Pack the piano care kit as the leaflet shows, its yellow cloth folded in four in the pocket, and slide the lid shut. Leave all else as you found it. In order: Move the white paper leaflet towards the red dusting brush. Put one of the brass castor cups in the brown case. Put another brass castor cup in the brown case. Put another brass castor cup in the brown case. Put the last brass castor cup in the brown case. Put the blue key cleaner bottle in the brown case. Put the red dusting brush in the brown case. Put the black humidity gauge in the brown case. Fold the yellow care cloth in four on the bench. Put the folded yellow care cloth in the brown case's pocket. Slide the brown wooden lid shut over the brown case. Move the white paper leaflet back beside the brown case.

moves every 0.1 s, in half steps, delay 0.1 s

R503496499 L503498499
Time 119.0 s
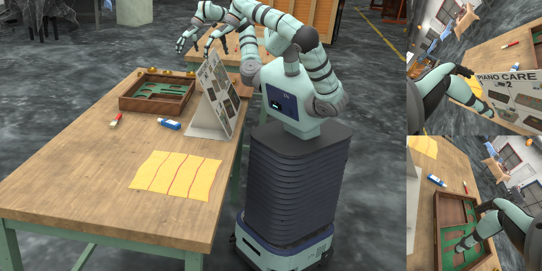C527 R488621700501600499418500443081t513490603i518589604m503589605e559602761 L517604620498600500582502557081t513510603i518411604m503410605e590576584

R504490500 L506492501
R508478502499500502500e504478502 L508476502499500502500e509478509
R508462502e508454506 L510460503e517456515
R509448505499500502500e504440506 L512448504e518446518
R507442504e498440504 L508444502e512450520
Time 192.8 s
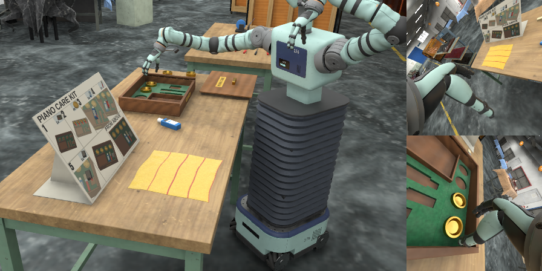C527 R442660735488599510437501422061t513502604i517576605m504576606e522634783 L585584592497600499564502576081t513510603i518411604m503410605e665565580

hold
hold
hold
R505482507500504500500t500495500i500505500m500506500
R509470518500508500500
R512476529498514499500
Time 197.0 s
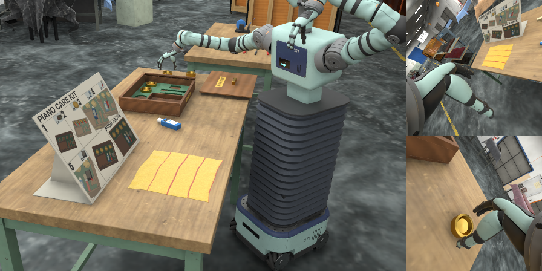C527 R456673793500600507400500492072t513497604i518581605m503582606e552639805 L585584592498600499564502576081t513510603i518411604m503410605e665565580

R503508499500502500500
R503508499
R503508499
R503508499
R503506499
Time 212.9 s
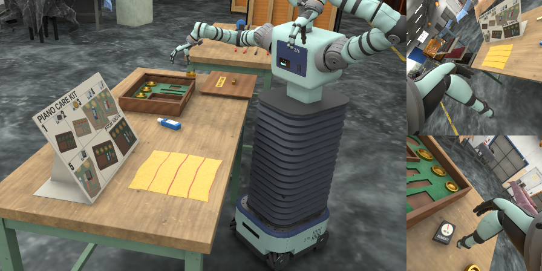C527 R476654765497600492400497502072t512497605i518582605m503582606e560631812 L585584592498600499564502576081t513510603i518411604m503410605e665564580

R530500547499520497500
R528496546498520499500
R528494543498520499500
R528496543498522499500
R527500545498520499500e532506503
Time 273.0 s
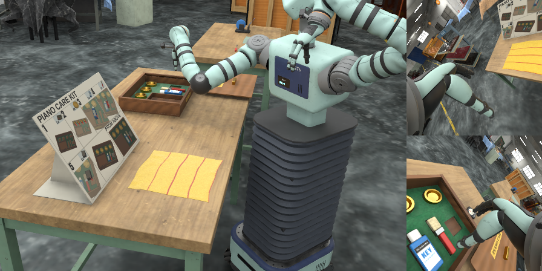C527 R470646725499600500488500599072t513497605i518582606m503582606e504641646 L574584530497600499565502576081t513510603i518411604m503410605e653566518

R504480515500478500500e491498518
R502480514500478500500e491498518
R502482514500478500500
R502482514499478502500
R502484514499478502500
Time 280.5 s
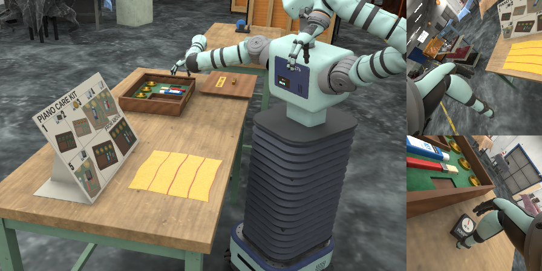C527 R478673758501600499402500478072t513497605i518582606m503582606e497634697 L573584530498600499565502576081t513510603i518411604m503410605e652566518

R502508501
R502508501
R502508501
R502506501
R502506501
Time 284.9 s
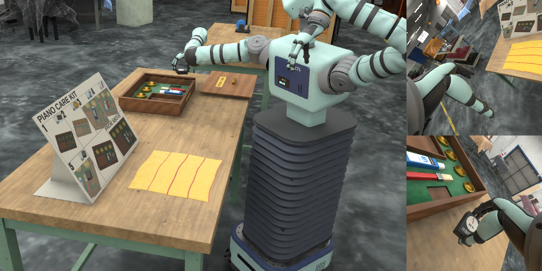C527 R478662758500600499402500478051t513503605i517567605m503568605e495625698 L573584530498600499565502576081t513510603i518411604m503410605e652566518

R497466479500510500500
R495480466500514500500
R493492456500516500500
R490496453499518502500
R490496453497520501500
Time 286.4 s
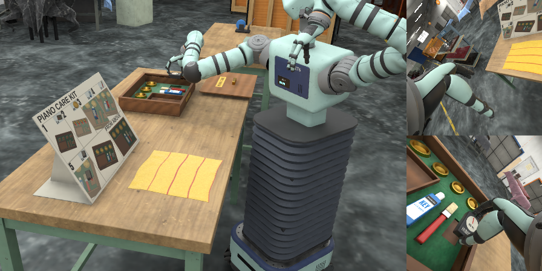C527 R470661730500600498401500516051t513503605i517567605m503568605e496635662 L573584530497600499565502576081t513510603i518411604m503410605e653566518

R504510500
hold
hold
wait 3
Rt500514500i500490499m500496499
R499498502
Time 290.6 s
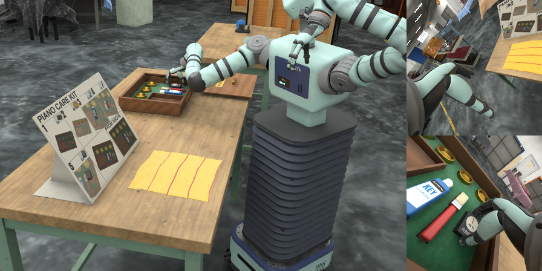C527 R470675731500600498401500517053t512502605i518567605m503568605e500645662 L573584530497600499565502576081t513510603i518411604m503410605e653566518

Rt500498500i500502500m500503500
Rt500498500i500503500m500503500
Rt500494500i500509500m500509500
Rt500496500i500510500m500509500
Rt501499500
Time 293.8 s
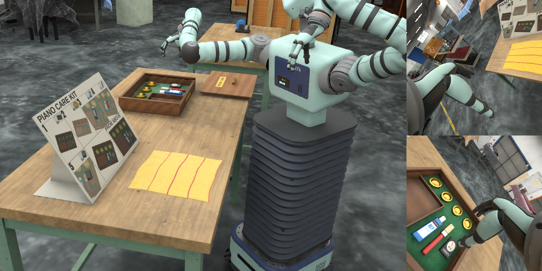C527 R468632718501600499400500498068t513499605i518579605m503579605e493611656 L573584530497600499565502576081t513510603i518411604m503410605e653566518

B502511490
B504519483
B506526477
B508533471
B510540465
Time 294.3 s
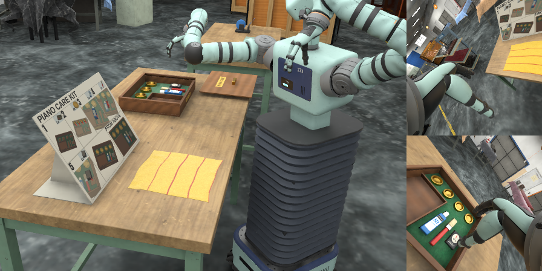C527 R476632718500600499400501504068t513499605i518579605m503579605e496611654 L571584524497600499569502572081t513510603i518411604m503410605e650566509

B512546460
B513551455
B514556451
B515560447
B517563444
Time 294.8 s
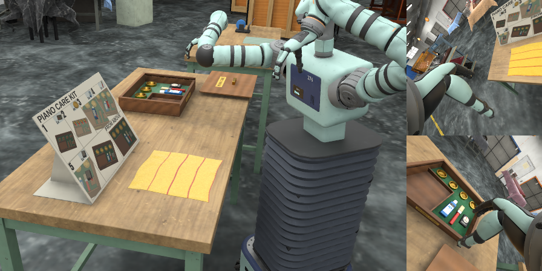C527 R500632712500600499402501521068t513499605i518579605m503579605e508611647 L560584506497600500580502560081t513510603i518411604m503410605e636566479

B518565442
R499498497500498500500 B518567441
B518568441
R502496501 B518567441
B517566441
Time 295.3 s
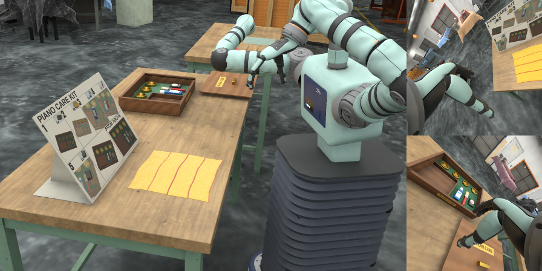C527 R529632699500600499409500542068t513499605i518579605m503579605e523611634 L542584484497600501592502540081t513510603i518411604m503410605e611566442

B517564443
B516561446
B515557450
B514552454
B512547458
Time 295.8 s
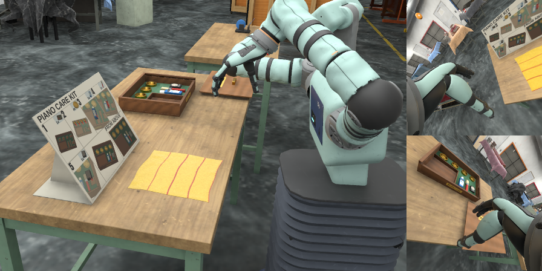C527 R553632681500600499420500560068t513499605i518579605m503579605e534611619 L521584468498600501598502520081t513510603i518411604m503410605e579566413

B510542463
B508535469
B507528476
B505521482
B503513488
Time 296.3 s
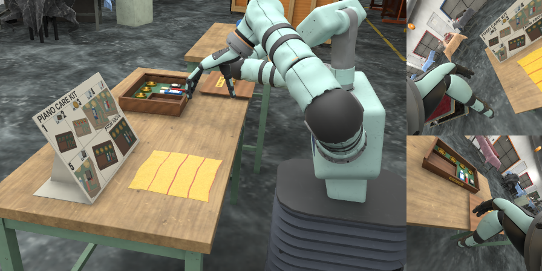C527 R565632669499600499428500569068t513499605i518579605m503579605e539611609 L508584461498600502600502508081t513510603i518411604m503410605e556566399

B501506495
hold
R505500503
hold
hold
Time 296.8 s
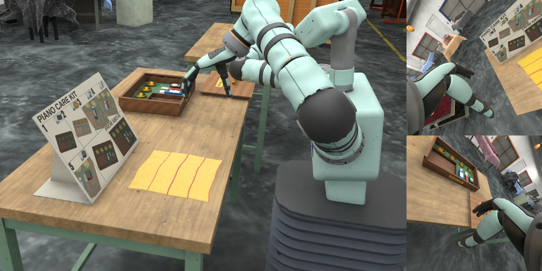C527 R567632668499600499429500570068t513499605i518579605m503579605e540611607 L506584462498600501600502507081t513510603i518411604m503410605e553566396

hold
R488494494t500504500i500496500m501495500 L499502502t500495501i500505501m500505500
R474490489t500510500i500490500m501489500 L498508508500502500500t500490501i500510501m500511500
R458486485500498500500t500511500i500489500m500488500 L493514514t500489501i500512501m500512500
R444482483t500511500i500490500m500493500 L491518518500502500500t500488500i500511500m500512500
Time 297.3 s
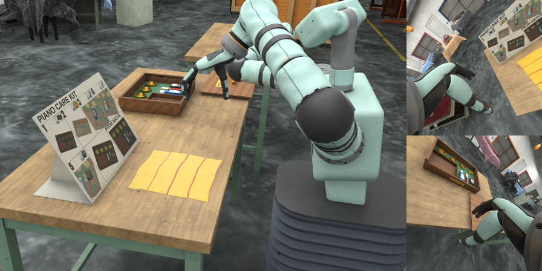C527 R563631666500600499428501570055t513505605i518573606m504572605e538611604 L505586463498600501600502506072t513503605i518419606m503418605e552566397

R433480477500496500500t500503500i500495500m500495500 L490522520500504500500t500489500i500511500m500512500
R426478474t500503500i500497500 L489526521t500489500i500511500m500512500
R425478471501498503500t500500499m500499500 L488528523502504501500t500495500i500502500m500502500
R428480470501498503500t500505499i500495499m500499499 L487528525502504501500t501481498i500511499m500506499
R428480470499496502500t499500500i500499500m499500500 L490526524500504500500t500498500i500503500m500503500
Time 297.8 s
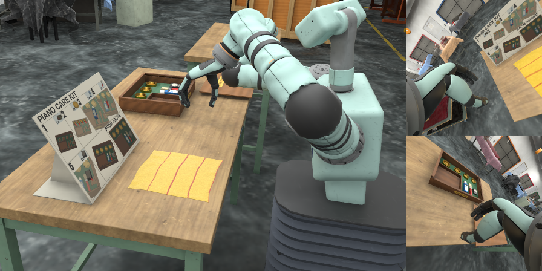C527 R543626660499600499427500568041t513512604i518565606m504566605e533612591 L501593469498600501600502503044t513489605i518432606m504432605e548565399

R426480469t500505500i500497500m500498500 L488526523500504500500t500491499i500508499m500506499
R425480471500498500500t500500501i500502500m500499500 L486526524500504500500t499505500i500498500m500501500
R424480473500496500500 L488526523502504501500m500499500
R425482471499496502500t500499500 L488526523502504501500
R428482466501496503500e497508467 L487526525500504500500
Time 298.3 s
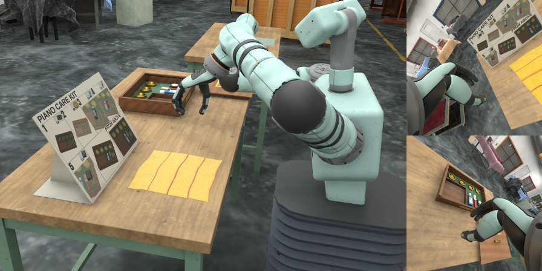C527 R522621651500600499425501566037t513514605i518564605m503564605e530613579 L497602476498600501600502499036t512485604i518437605m504436605e543565403

R430484460501494503500 L487526525500504500500
R436490454499492502500m500501501 L488528523502504501500
R439492447500490500500 L488526523501504503500
R441494443500488500500 L487526521499504502500
R442494442499488502500e501516467 L486526522500504500500
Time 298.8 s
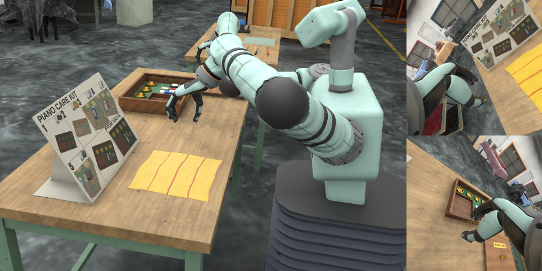C527 R503619638500600499420501560038t513514604i518565605m503565606e529613568 L493610482498600501600502495038t512486604i518436605m504435605e537565408

R442496442499488502500e504528479 L486526524502504501500e478502522
R444500442499488502500e505536487 L487526525500504500500
R445500441499488502500e506536492 L487526525500504500500
R444502442500488500500e505534498 L487528525
R443500444499488502500e504528504 L489526526502504501500
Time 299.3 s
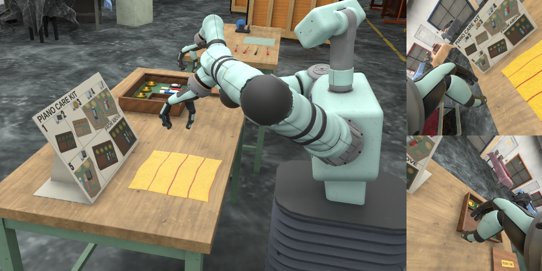C527 R486619622500600499414500551038t513514604i518565605m503565606e530620562 L488618489499600501600501492038t512486604i518436605m504435605e531566414

R444500442499488502500e504526509 L490528524
R445498441499488502500e505520512 L488526523500504500500
R446500439499488502500e503516513 L490528524499504502500
R448500440499490502500e501512512 L493530523501504503500
R456504440497490501500e502512510 L494532517
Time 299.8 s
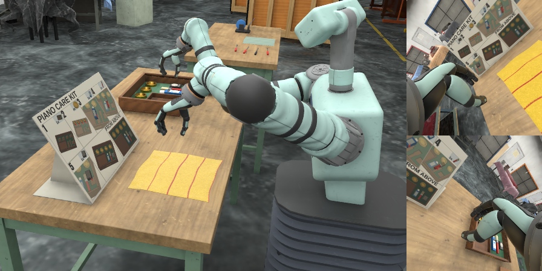C527 R470619605500600500409500541038t513514604i518565605m503565606e532626563 L485627495498600501599502488038t512486604i518436605m504435605e525568420

R465508440499488502500e504514509 L495534515500502500500
R486516444499490502500e508528502 L496536516500504500500
R509524446498492504500e514542494 L498536517
R527534446499492502500e520556488 L501536516502502501500
R536540447499492502500e526562484 L503536517501504503500
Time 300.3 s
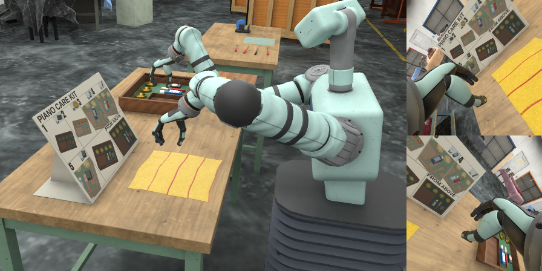C527 R466624588499600499406499533038t513514604i518565605m503565606e534633563 L483637500498600501599502486038t512486604i518436605m504435605e520573424

R543544446497494501500e530566486 L502536514
R545544447498494499500e533564492 L500534513500502500500
R546546449500494500500e538562497 L500536513500502500500
R548544450500494500500e540560500 L500536513501504503500
R549544448498494499500e542556501 L500536513
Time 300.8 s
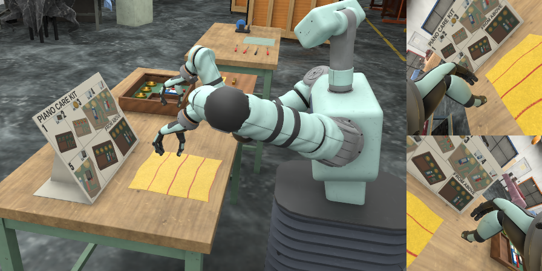C527 R477637573498600500404498527038t513514604i518565605m503565606e543651559 L482648504498600501599503483038t512486604i518436605m504435605e515578429

R546546449498494499500e543552504 L499536515500502500500
R541550454498494499500e544550515 L499536515500504500500
R536554460e544548529 L499534515
R530556468500496500500e540542545 L500532513502502501500
R522554478e535534558 L501528512501502503500
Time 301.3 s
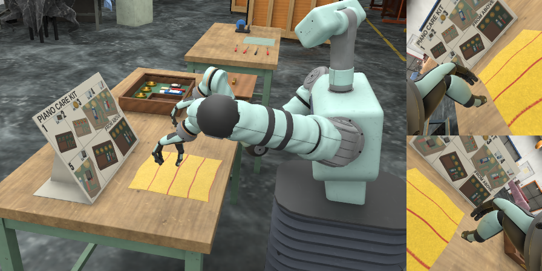C527 R488652559497600499403497523038t513514604i518565605m503565606e555666562 L481659508497600501598503480038t512486604i518436605m504435605e511584434

R516546486e525522557 L502522510
R511532492e515510550 L501514507
R505516498e507502530 L503506504500502500500
R504502502498500499500e501498512
hold
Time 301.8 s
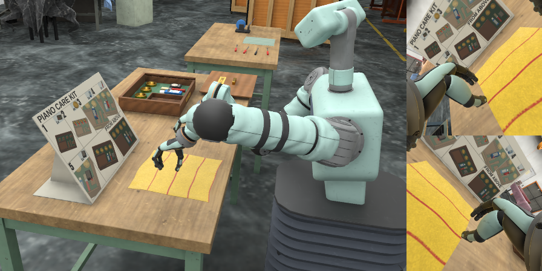C527 R490661556497600500402497522038t513514604i518565605m503565606e562672574 L481664510497600502598504479038t512486604i518436605m504435605e509588436

R503496499
hold
Re490486546
R502496501e483470592
Re480454606
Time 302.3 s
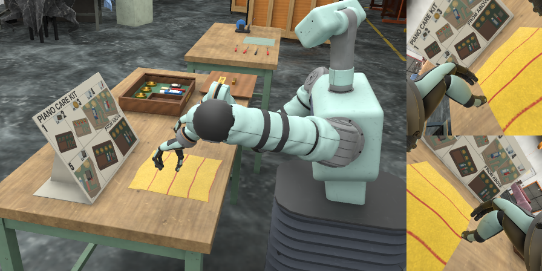C527 R491661556497600500403498522038t513514604i518565605m503565606e561671578 L481664509497600502598504479038t512486604i518436605m504435605e509588436

Re479438608
Re478422605
R503496499e478410596
Re480400584
Re483394570
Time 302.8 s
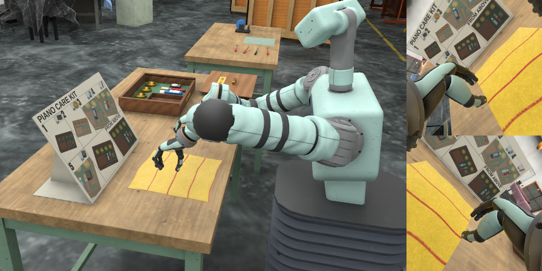C527 R490662556497600500403497522038t513514604i518565605m503565606e555653605 L481664510497600502598504479038t512486604i518436605m504435605e509588436

Re484392554
R503496504e489418535
Re496462516
hold
hold
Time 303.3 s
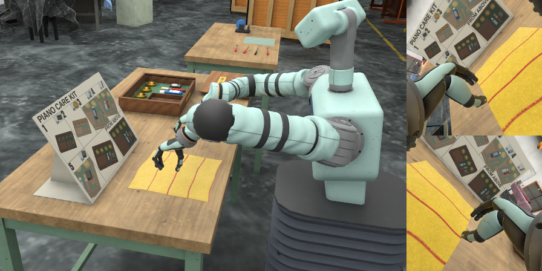C527 R491661556497600499403498522038t513514604i518565605m503565606e552631617 L481664510497600502598504479038t512486604i518436605m504435605e509588436

hold
R503502499 L501504498
R504508497 L500510500
R503516499 L502516501
R502522501 L503522499
R501526503 L503526499
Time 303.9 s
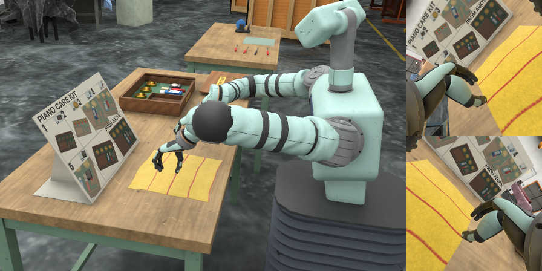C527 R491664556498600499402498522038t513514604i518565605m503565606e552632617 L481666510497600502598504479038t512486604i518436605m504435605e509589437

R501528503 L503528499
R502528501 L503528499
R503528499 L503528499
R503524499 L503526499
R503522499 L503524499
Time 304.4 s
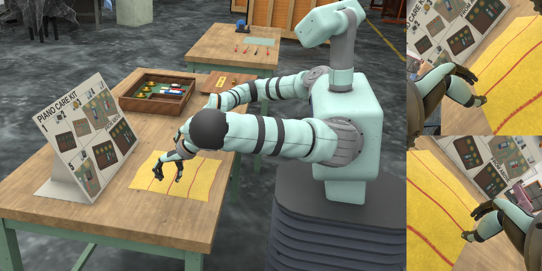C527 R490672557498600499403498522038t513514604i518565605m503565606e554637617 L481675510497600501598504479038t512486604i518436605m504435605e507594438

R503516499 L503518499
R503510499 L503510499
R503504499498500499500 L502504501
hold
L501496498
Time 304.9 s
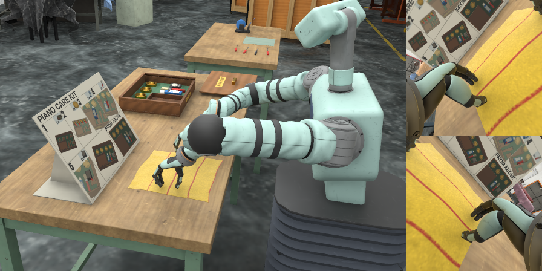C527 R491677557498600499402498522038t513514604i518565605m503565606e555640617 L481680510497600502598504479038t512486604i518436605m504435605e507598439

hold
hold
R501500498 L503498499
L503502499
R502502501
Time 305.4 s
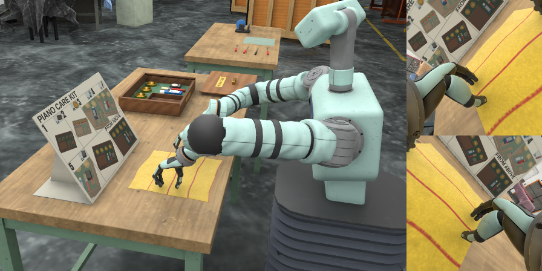C527 R491677557498600498402499522038t513514604i518565605m503565606e556640617 L481680510496600502598504479038t512486604i518436605m504435605e507598439

R502502501 L502502501
R503502499 L502502501
R503502499 L501502498
R503502499 L501502498
L503502499
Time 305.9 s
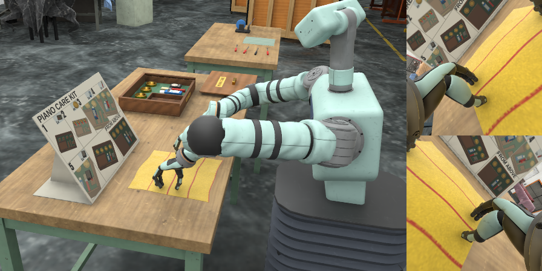C527 R491679557498600498402499522038t513514604i518565605m503565606e556641617 L481681510497600502598504479038t512486604i518436605m504435605e506599439

R501500498 L503502499
R501502498 L503502499
R503504499
Lt501501501
R500504500
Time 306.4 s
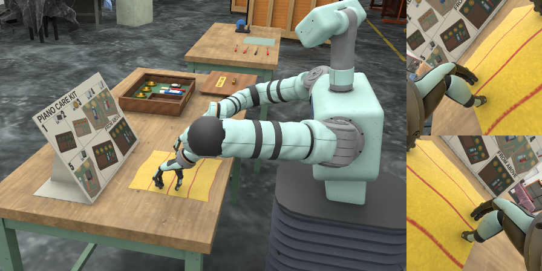C527 R491679557498600498402498522038t512515604i518565605m503565606e556641617 L481682510497600502598504479037t512485604i518436605m504435605e506599440

Rm500499499
hold
Rt501499500m500499500
Rt501502500i500498500m500498500 Lt501498500i500503500m500502500
Rt500504500i500496500m500496500 Lt501495500i500505500m500504500
R503502499i500496500m500496500 Li500505500m500504500
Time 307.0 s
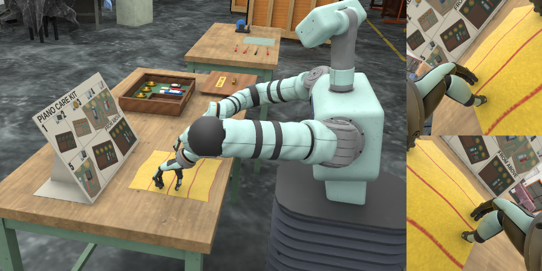C527 R490679557498600498402499522037t512514604i518564605m503564605e556641616 L481682510497600502598503479036t512485605i518437605m504436605e506599440

Rt500504500i500496500m500496500 Lt501495500i500505500m500504500
Rt501504500i500496500m500496500 Lt500495500i500505500m500504500
Rt501504500i500496500m500496500 Lt500495500i500505500m500504500
Rt501505500i500496500m500496500 Lt500494500i500505500m500504500
Ri500496500m500496500 Lt500494499i500505500m500504500
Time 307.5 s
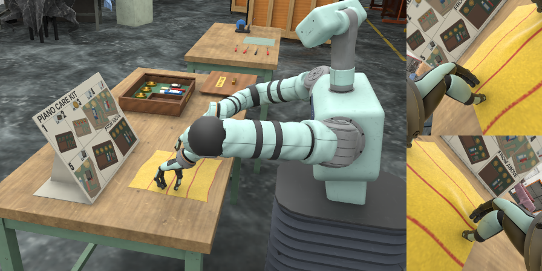C527 R491679557498600498402499522027t512517604i518557605m503557605e556641616 L481682510497600502598503479023t512480605i518446605m504443605e506599440

Rt500505500i500496500m500496500 Lt501494499i500505500m500504500
R500502500t500505500i500496500m500496500 Lt501494500i500505500m500504500
Rt500505500i500495500m500496500 Li500505500m500504500
Rt501506500i500495500m500496500 Lt500496500i500506500m500504500
Rt501506500i500495500m500496500 Lt500494500i500506500m500504500
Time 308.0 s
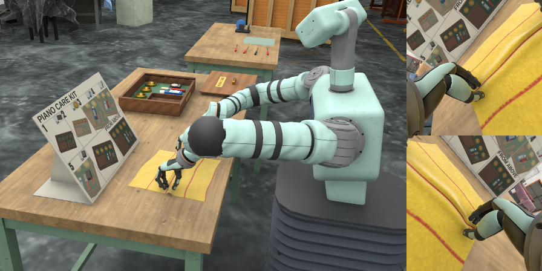C527 R491679557498600498402499522017t512521605i518551605m503550605e556641616 L481682510497600502598504479011t512475605i518453606m504449605e506599440

Rt501506500i500495500m500496500 L500502500i500506499m500504500
Rt500506500i500495500m500496500 Lt500494500i500507498m500505500
Rt500506500i500494500m500495500 Lt500493499m500505500
Rt500507499i500494499m500495500 Lt500493499m500505500
R501502503t500503499i500493498m500495500 Lt500493499m500505500
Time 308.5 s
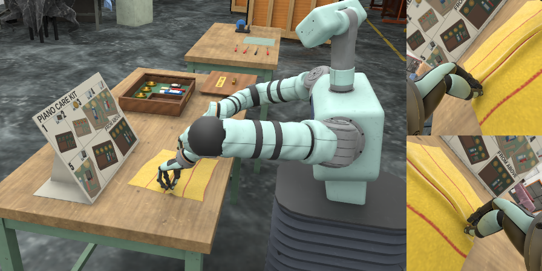C527 R491679557498600498402499522007t512525605i518545606m503545605e556641616 L481682510497600502598504479000t512469605i518460605m504456605e506599440

Ri500493498m500495500 Lm500505500
R502502501t501504499i499499499 Lt501493500m500505500
Rt501508498i499498499m500499499 Lt501492499
Rt501513497i499494498m500498498 Li499500500m500501499
Rt501515496i499494497m501497497 Lt501489497i499505498m500503498
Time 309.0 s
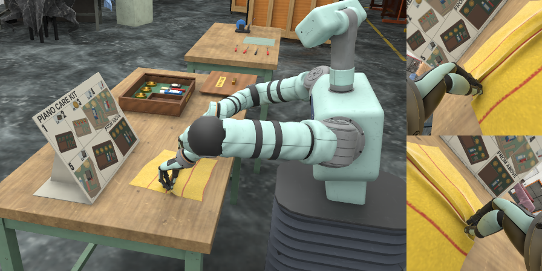C527 R491679557498600498402498522002t513526605i518541605m503542606e556641617 L481681510496600502598504479000t512466606i518459605m503461606e506599440

Lt502485496i499509497m500505498
Lt502485495i499510496
hold
Rm500496499 Lt502485495i498509496
hold
hold
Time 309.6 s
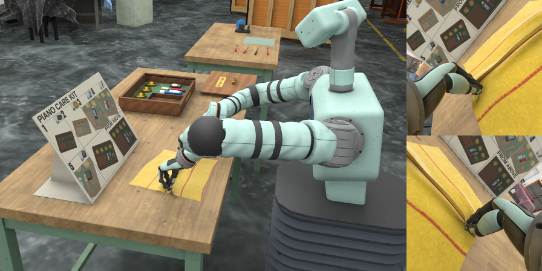C527 R491679557498600498402498522000t514530604i518542605m504542605e556641617 L481682510496600502598504479000t512464605i519461605m503462605e506599440

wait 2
R502500501 L501498498
R500496500 L501494498
R500488500 L503488499
R502482501 L503482499
R504478500 L503478499
R504476500 L503476499
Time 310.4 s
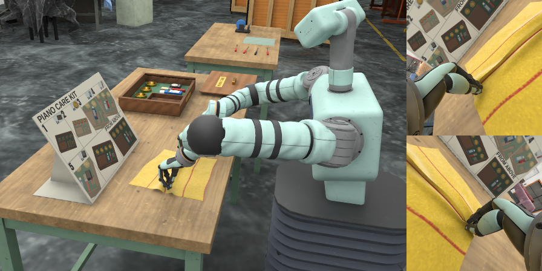C527 R490677557498600498402499522000t514531604i518542605m504541605e556640617 L481680510497600502598504479000t512464605i519461604m503462606e507598439

R502476501 L503476499
R500476500 L503478499t501499499i499497501m501496500
R501476498 L502478501
R504478497 L502476501
R504480497 L503478499
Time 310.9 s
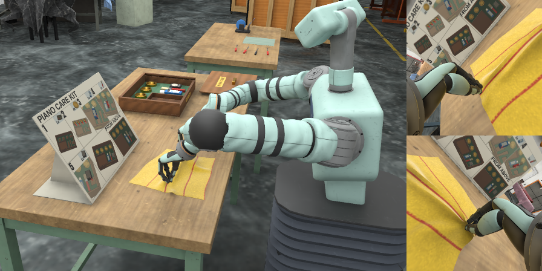C527 R490671557498600498402498522000t514531604i518542605m504541605e554637617 L481674510496600502598504479000t512465605i519459605m503459606e507594438

R503480499 L502480496t501497499i499501500
R501484498 L501484498t501496499
R501488498 L502488501t501495498i499502499m500501499
L502492501t501494498i500503499
R503496499 Lt501492498i500505498m500502499
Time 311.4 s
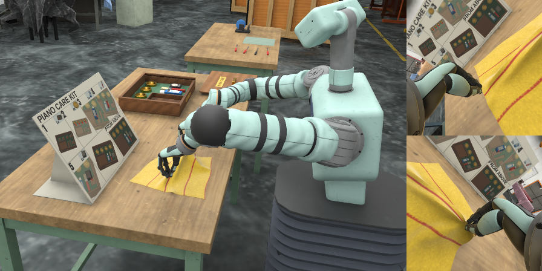C527 R490667557498600498402498522000t514531604i518542605m504541605e553635617 L481670510496600502598504479000t512465605i518457606m504459605e508591437

Lt502490497i499506498m500502499
Lt501492497i499505498
Lt501495498i499504498m500501499
Lt501497499i500502499m500501500
Lt502495499i500502500
